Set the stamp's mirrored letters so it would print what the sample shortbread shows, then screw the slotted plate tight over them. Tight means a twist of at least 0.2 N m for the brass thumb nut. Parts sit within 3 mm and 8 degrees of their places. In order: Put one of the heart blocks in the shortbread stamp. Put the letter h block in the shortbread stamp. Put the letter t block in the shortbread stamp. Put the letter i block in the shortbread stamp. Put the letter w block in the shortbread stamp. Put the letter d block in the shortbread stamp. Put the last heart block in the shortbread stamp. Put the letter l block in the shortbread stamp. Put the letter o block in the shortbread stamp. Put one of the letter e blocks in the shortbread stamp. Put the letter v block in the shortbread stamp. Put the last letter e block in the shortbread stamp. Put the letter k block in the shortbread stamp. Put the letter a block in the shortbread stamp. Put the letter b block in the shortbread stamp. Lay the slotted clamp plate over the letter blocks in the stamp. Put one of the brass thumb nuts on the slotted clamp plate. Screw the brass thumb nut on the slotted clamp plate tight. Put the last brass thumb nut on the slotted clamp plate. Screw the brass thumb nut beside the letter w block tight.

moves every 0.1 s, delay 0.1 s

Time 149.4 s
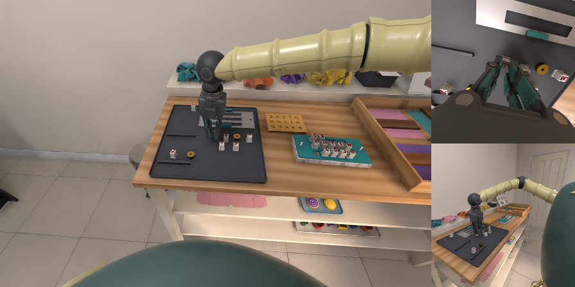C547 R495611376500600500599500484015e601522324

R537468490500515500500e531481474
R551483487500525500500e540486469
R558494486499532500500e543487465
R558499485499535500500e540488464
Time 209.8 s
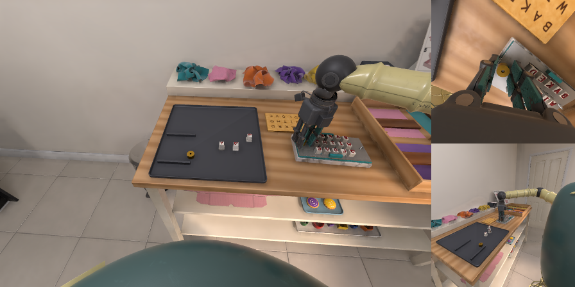C547 R571612364500600500592500540029e659549282

R500500500500449500500
R500499500500448500500e501508501
R499500500500448500500
R499501500500448500500
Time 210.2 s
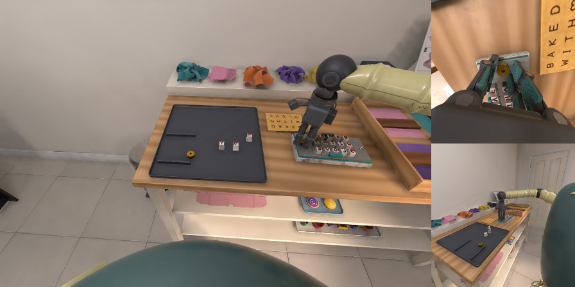C547 R571612364500600500537500593029e659552283

R500500500500449500500e501508501
R500499500500449500500
R500500500500448500500
R499500500500448500500e501508501
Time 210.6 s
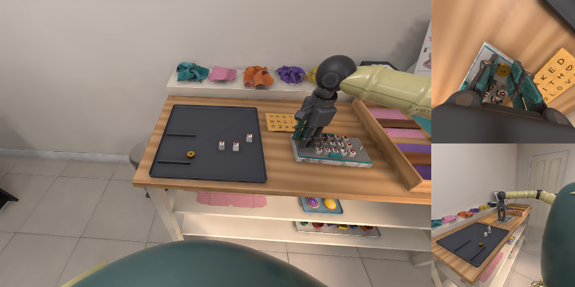C547 R571613364500600500461500592029e660555283

R499500500500448500500
R500500500500448500500
R500500500500448500500e501506500
R500500500500448500500
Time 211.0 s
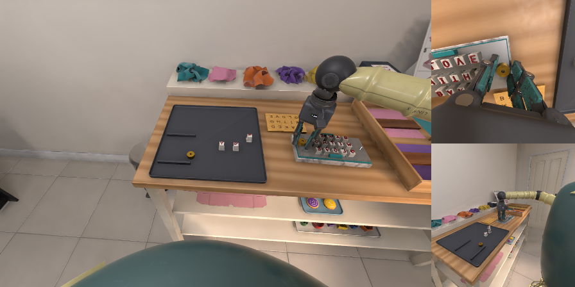C547 R571613364500600500407500537029e660558283

R500501500500448500500
R499499500500448500500e500505501
R499499500500449500500
R500500500500462500500
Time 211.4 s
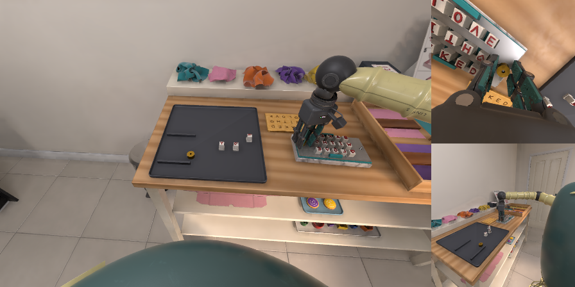C547 R571612364500600500408500461029e660560283

R500500500500483500500
hold
hold
hold
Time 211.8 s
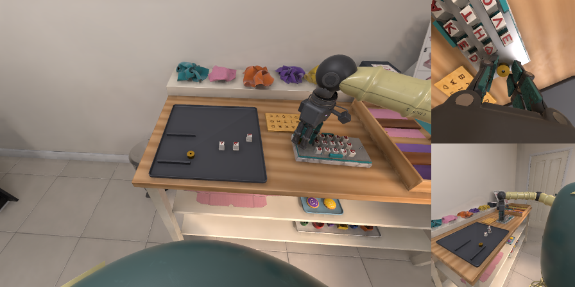C547 R571612364500600500420500440029e660560283

hold
hold
R500500499
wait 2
R500500500500500500488
hold
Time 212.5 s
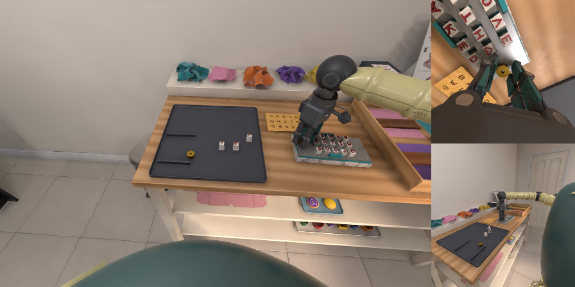C547 R571612364500600500420500440029e660560283

hold
hold
hold
R500500500500513500490e500501500
R500500500500535500500
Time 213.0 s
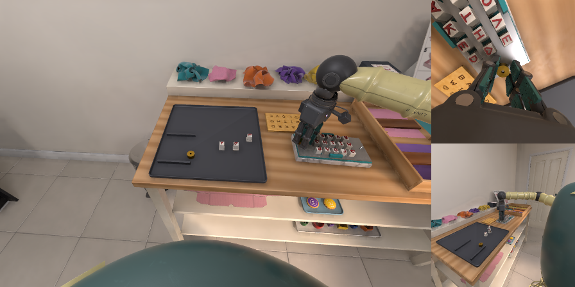C547 R571612364500600500416500446023e660560283

R500500500500548500500e500496499
R500500500500551500500
R500500500500552500500e500495499
R500500500500552499500
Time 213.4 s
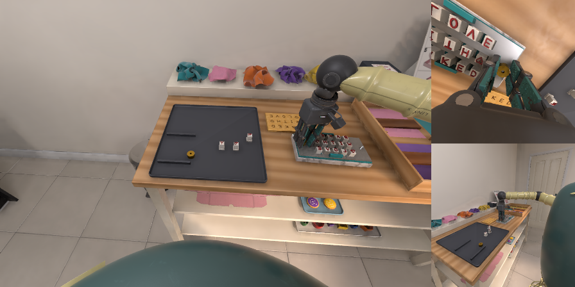C547 R571612364499600500400500508023e660557283

R500500500500552500500e499495500
R500500500500552500500
R501500500500552500500e499496500
R501500500500552500500
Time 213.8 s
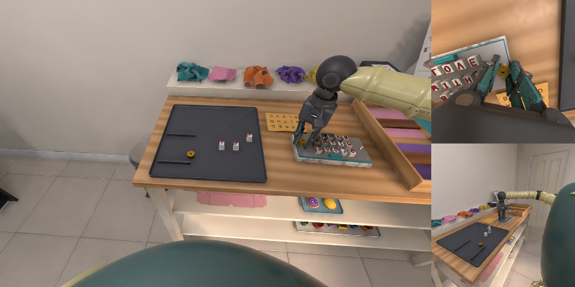C547 R571613364500600500435500576023e660555283

R501500500500551500500e499496500
R501500500500552500500
R501500500500552500500
R501500500500552500500e499493499
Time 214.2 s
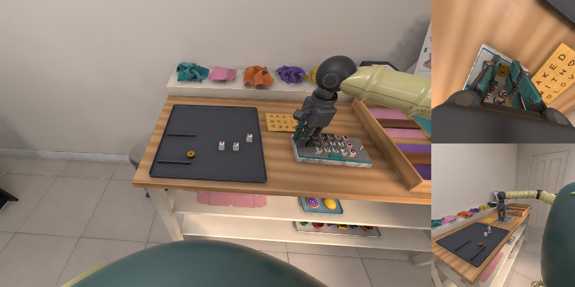C547 R571613364500600500517500598023e660552282

R501500499499552500500
R501500499499552500500e499495500
R501500499499552500500
R500500499499552500500
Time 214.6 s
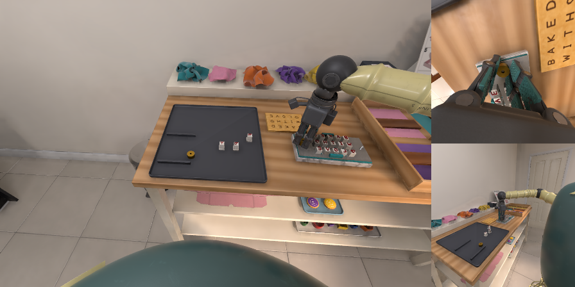C547 R571613364500600501576500565023e659550282

R500500499499552500500e499493499
R500500498499551500500
R500500498499552500500e499493499
R500500498499552500500
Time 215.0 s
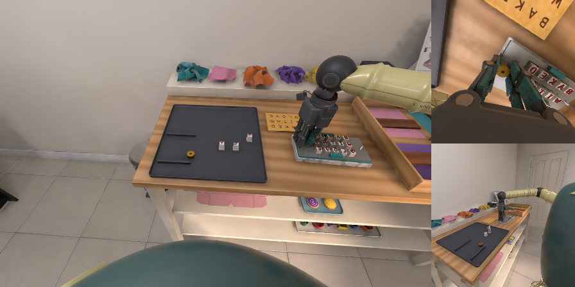C547 R571613364500600501600500492023e659546281

R500500499499551500500e498493500
R500500499499552500500
R500500499500552500500e498491499
R499500499500552500500
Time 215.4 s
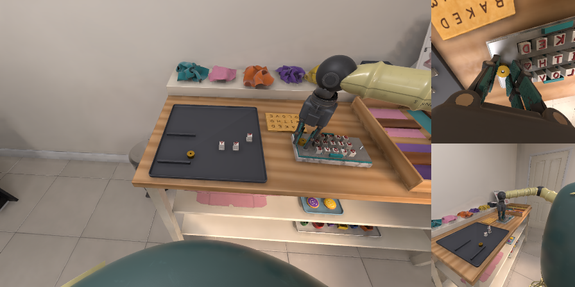C547 R571613364500600500557500418023e658543281

R499500499500551500500e498492500
R499500499500551500500
R499500499500552500500e498492499
R499500499500546500515
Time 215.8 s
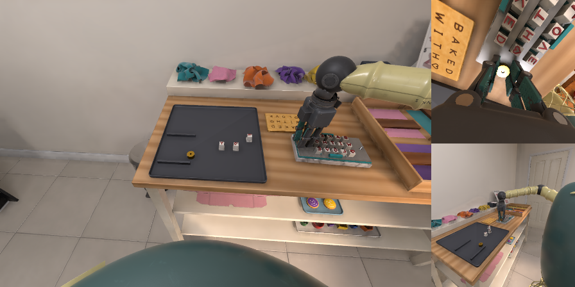C547 R571613364500600500483500401023e657539281

R499500499500526500505
R500499500500508500500
hold
hold
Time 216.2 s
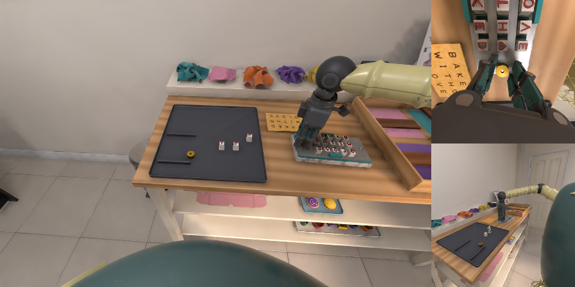C547 R571613364500600500461500408028e657537281

hold
R500500500500493500500
R500500500500474500500
R500500500500457500500e502509501
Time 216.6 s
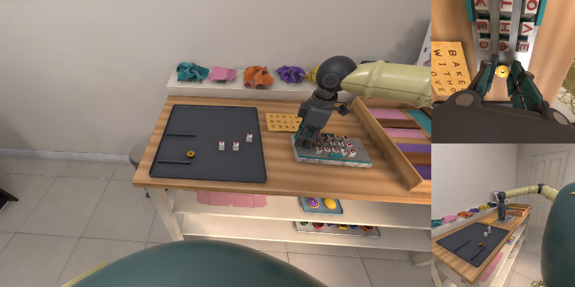C547 R571613364500600500478500403028e657538281

R499500500500450500500
R499500500500448500500e502511502
R499500500500448500500
R500500500500448500500
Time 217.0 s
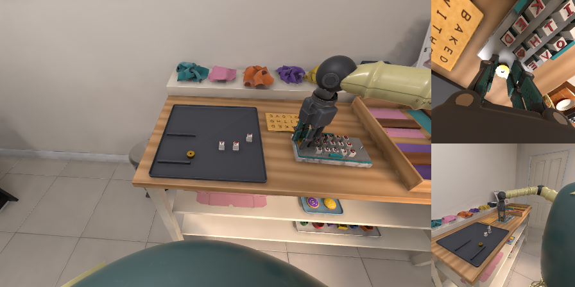C547 R571613364500600500552500415028e658542281

R500500500500448500500e502510501
R499500500500448500500
R499500501500448500500
R500500500500448500500e502509501
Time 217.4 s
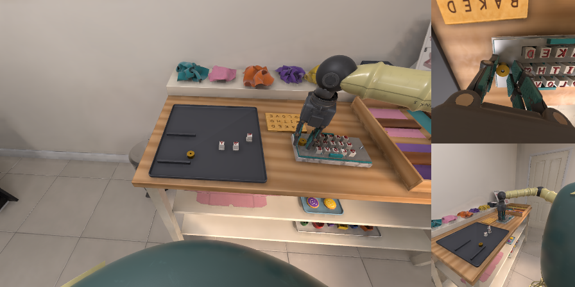C547 R571613364500600500597500476028e658546282

R500500500500448500500
R500500500500449500500
R499500500500448500500e501508501
R499500500500448500500
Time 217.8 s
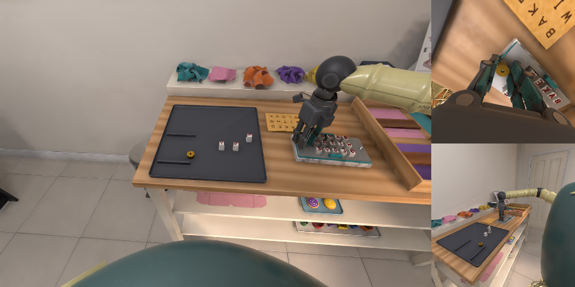C547 R571613364500600500585500552028e659549282

R500500500500448500500e502509500
R500499500500449500500
R499500500500449500500
R499500500500448500500e501507501
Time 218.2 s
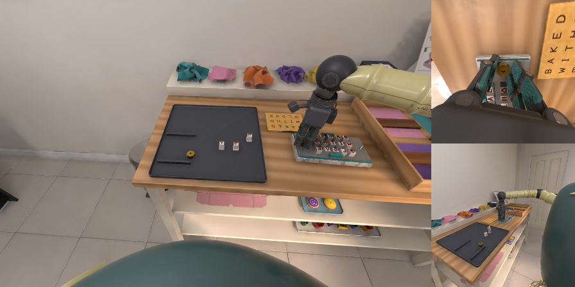C547 R571613364500600500524500597028e659552282

R500500499500448500500
R500500500500449500500e501509501
R499499500500448500500
R500500500500448500500
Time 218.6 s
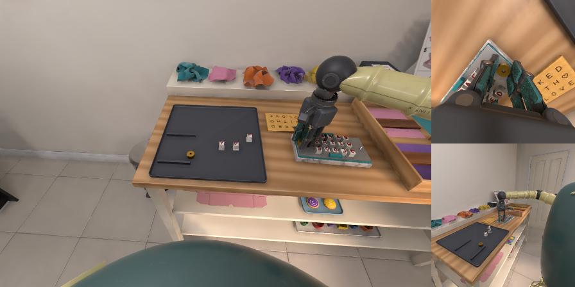C547 R571613364500600500448500586028e660556283

R500500500500449500500e501506500
R500500500500448500500
R500500500500448500500
R500500500500448500500e500506501
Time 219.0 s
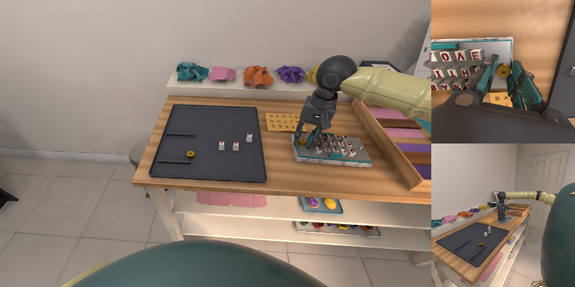C547 R571613364500600500401500514028e660557283

R499500500500449500500
R499500500500449500500e500508502
R499499500500450500500
R499500500500465500500
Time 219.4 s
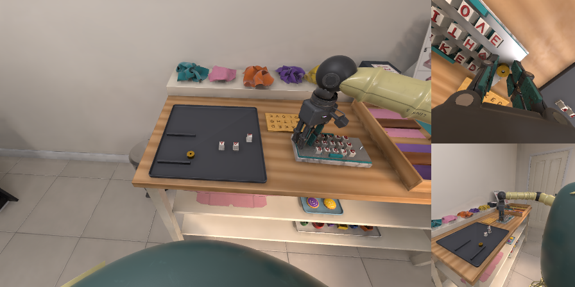C547 R571613364500600500414500450028e660561283

hold
R500500500
hold
R500500500500500500489
hold
